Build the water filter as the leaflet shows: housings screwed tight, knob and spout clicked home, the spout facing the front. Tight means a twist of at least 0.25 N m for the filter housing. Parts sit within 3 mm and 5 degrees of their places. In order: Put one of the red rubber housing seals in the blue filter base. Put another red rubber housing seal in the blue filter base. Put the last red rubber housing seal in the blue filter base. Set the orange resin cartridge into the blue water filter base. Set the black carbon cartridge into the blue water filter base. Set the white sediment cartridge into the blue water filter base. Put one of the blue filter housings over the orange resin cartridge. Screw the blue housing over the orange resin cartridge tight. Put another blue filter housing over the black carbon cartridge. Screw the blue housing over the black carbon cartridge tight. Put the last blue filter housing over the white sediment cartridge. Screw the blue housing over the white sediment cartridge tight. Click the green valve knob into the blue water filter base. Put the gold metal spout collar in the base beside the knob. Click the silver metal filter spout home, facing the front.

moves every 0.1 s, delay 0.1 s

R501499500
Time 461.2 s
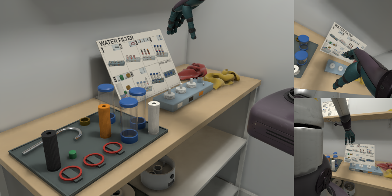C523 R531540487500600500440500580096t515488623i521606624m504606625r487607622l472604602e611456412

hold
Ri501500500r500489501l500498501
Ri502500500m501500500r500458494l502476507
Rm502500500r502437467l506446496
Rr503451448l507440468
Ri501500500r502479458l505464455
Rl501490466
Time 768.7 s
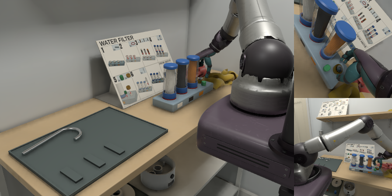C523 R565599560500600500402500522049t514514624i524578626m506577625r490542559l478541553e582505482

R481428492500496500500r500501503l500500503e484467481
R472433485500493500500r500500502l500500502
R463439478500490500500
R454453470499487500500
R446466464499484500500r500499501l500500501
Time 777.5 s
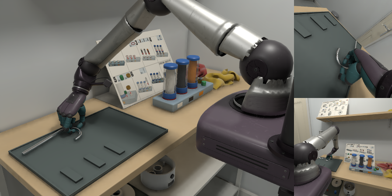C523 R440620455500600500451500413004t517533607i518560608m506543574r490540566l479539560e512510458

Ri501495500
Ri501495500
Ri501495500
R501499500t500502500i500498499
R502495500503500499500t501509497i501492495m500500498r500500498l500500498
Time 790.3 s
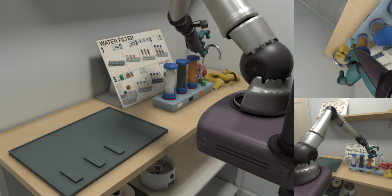C523 R569559549572507569498600491019t516523606i517571608m506543573r490540564l478539558e530479445

R499462466m500500501
R499466470
R500472476
R500482484
hold
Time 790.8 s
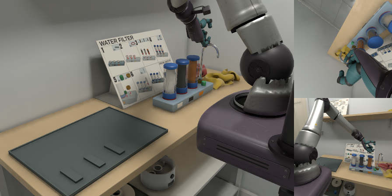C523 R568546537572507569498600491019t516523606i517571608m506544574r490540566l478539559e536469432

hold
hold
hold
hold
hold
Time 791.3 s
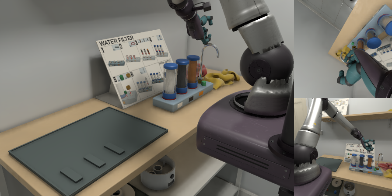C523 R568544535573507568498600491019t516523606i517571608m506544574r490540566l478539559e537467429

hold
hold
hold
hold
hold
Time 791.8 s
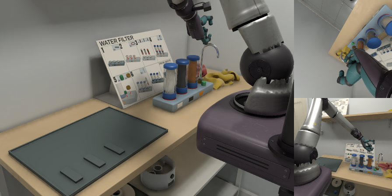C523 R568544535573507568498600491019t516523606i517571608m506544574r490540566l478539559e537468429

done
